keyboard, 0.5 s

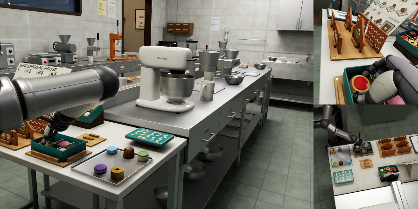R -415 406 951, -49 86 -11, -27 -3 96, 24, tips 12 13 104, 12 63 105, 5 38 56, -8 35 50. Base. Camera 441, 1 25 97, 100 -4 0

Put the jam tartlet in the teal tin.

> r3 z4 thumb 0 -2 0 index 0 5 0
